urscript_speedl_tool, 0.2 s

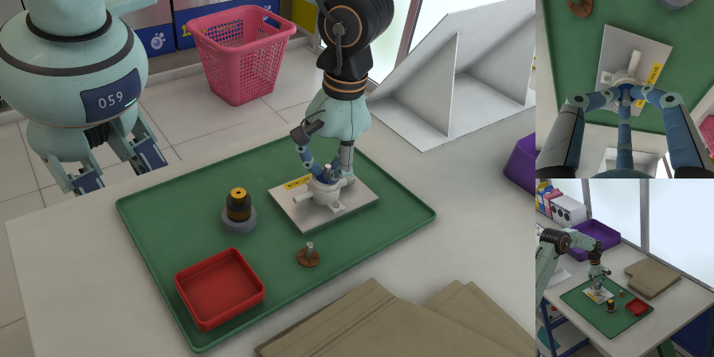R 113 459 520, -1 100 0, -29 0 96, 17, tips 0 -16 146, 16 9 146, -14 8 147. Camera 531, 2 68 73, 100 -3 0

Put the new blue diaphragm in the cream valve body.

speedl(in_tool([0.000, 0.000, 0.000, 0.00, 0.00, 0.00]), a=5)
rq_move(133)
set_thumb([0.000, -0.110, 0.005])
set_index([0.089, 0.053, 0.004])
set_middle([-0.088, 0.050, -0.001])
